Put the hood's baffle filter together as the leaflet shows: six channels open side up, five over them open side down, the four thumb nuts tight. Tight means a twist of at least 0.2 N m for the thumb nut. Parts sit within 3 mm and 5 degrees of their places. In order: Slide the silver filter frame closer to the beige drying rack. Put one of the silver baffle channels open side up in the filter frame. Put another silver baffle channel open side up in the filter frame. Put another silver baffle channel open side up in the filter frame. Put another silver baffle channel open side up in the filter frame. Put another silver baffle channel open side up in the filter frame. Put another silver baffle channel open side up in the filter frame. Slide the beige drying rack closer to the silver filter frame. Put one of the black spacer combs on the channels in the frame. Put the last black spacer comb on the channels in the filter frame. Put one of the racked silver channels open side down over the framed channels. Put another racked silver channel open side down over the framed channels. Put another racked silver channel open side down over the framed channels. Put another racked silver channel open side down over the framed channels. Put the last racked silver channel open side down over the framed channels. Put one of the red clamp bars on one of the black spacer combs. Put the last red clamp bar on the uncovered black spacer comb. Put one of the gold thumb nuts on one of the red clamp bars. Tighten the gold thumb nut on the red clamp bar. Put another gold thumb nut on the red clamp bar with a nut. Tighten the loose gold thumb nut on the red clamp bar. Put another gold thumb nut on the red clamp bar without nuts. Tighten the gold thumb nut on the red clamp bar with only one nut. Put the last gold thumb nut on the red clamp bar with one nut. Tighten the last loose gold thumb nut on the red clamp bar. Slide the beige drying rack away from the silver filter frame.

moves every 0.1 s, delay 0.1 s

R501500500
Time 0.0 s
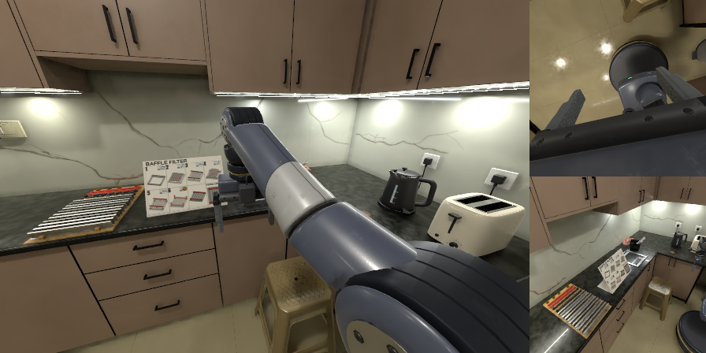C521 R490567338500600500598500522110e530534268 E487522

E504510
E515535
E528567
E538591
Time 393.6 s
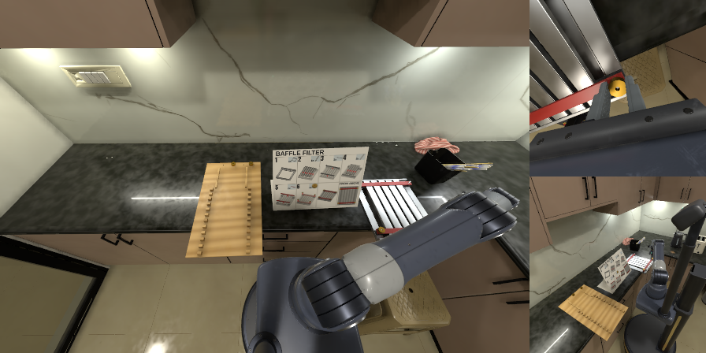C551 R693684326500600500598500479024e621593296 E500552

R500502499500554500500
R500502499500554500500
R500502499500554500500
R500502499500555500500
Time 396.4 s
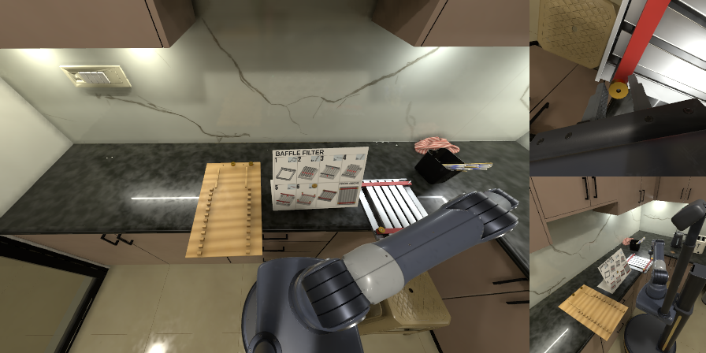C551 R692685326500600500428500569033e621592296 E500552

R500499500500446500500
R500499500500446499500
R499499499500447499500
R498499499500446500500
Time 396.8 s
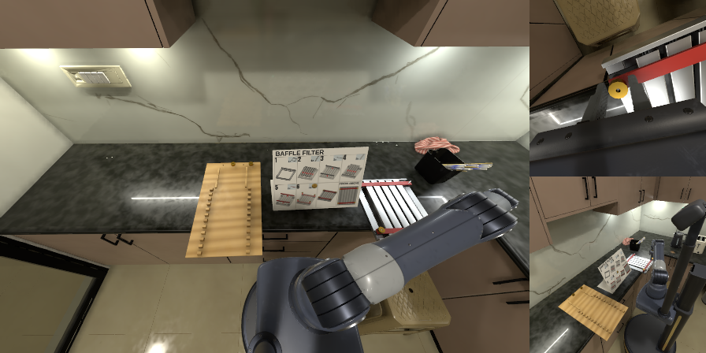C551 R693685326500600500400500506033e621593296 E500552

R499499500500445500500
R499499500500445500500
R499499500500447500500
R499499500500446500500
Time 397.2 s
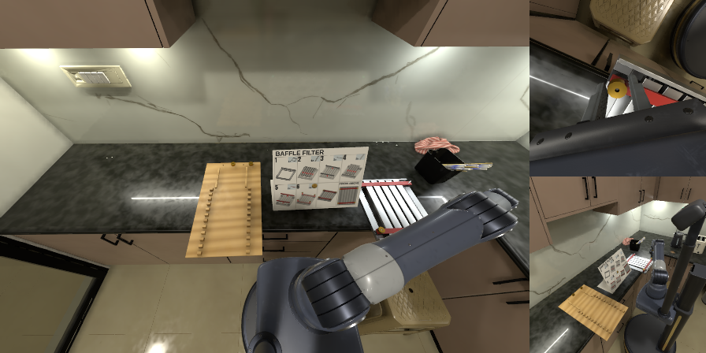C551 R693685326500600500428500431033e621593296 E500552

R499499500500446500500
R499499499500446500500
R499500499500446500500
R499500499500446500500
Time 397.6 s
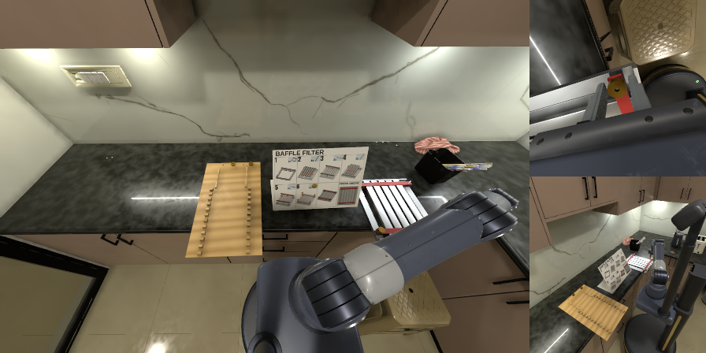C551 R693685326500600500501500400033e621593296 E500552

R499499500500447499500
R499499500500446499500
R499499500500446500500
R499499500500445500500
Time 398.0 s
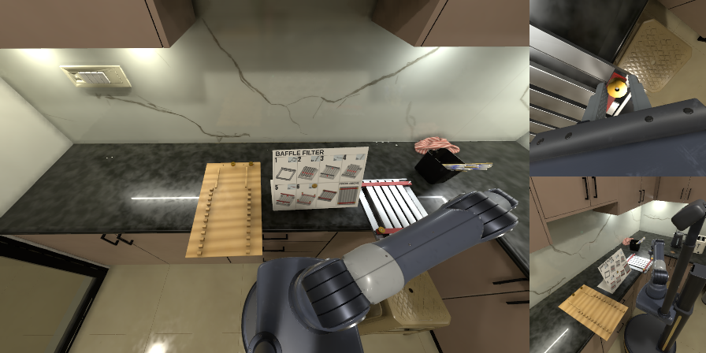C551 R693685326500600500574500432033e621592296 E500552

R499499499500446500500
R499499499500446500500
R499499500500446500500
R499499500500446499500
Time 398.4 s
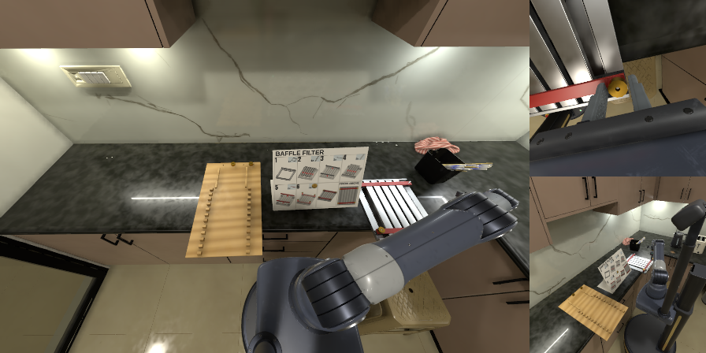C551 R693685326500600500598500518033e621593296 E500552

R499499500500445499500
R499499500500446500500
R499499500500447500500
R499499499500446499500
